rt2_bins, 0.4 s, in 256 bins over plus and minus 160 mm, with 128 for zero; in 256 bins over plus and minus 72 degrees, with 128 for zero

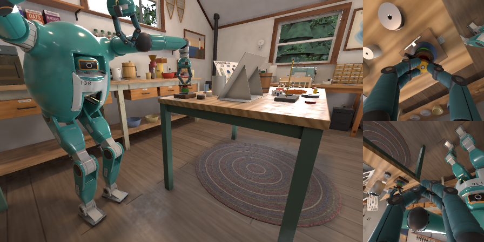R 481 -47 1063, -20 50 -84, -82 -56 -13, 0, tips 0 -2 144, 12 2 146, -12 2 146. L 490 426 891, 1 2 -100, -83 -55 -2, 11, tips 0 15 144, 12 -13 146, -12 -13 146. Base. Camera 945 -552 936, -43 86 -29, 90 44 -2

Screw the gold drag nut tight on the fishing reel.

0 128 128 128 128 128 128 255 128 128 128 128 128 128 128 128 128 128 128 128 128 128 128 237 128 130 129 128 125 128 128 126 129 128 128 128
